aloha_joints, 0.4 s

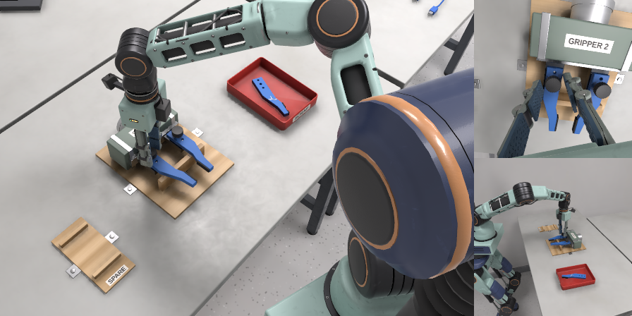R joints 24 60 67 92 -59 69 -165, 545 155 936, 0 0 -100, 66 -75 0, 38. Torso joints 384. Base. Camera -110 398 1845, 48 -35 -81, -53 -84 5
[0.423, 1.049, 1.164, 1.610, -1.026, 1.203, -2.886, 0.28, 0.384, 0.000, 0.000, 0.000]

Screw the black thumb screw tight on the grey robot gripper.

[0.423, 1.049, 1.164, 1.610, -1.026, 1.203, -2.885, 0.09, 0.384, 0.000, 0.000, 0.000]
